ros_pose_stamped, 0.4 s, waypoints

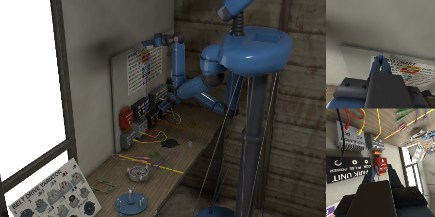R 506 -72 252, 54 68 -50, -78 62 0, 40. L 582 -1 694, 97 0 -25, 0 -100 0, 11. Base. Camera -463 1941 1256, 39 -82 -41, -90 -43 1
right_pose: {position: {x: 0.5063, y: -0.0721, z: 0.2516}, orientation: {x: -0.376, y: 0.781, z: 0.217, w: 0.450}}
right_gripper: {position: 0.0397}
left_pose: {position: {x: 0.5824, y: -0.0008, z: 0.6942}, orientation: {x: 0.791, y: -0.002, z: 0.612, w: 0.000}}
left_gripper: {position: 0.0107}
base: {forward: 0.0000, left: 0.0000, turn_left: 0.000}

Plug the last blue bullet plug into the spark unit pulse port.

right_pose: {position: {x: 0.5065, y: -0.0726, z: 0.2520}, orientation: {x: -0.376, y: 0.781, z: 0.217, w: 0.450}}
left_pose: {position: {x: 0.5821, y: -0.0001, z: 0.6947}, orientation: {x: 0.790, y: -0.002, z: 0.613, w: 0.000}}
left_gripper: {position: 0.0000}
base: {forward: 0.0000, left: 0.0001, turn_left: 0.000}
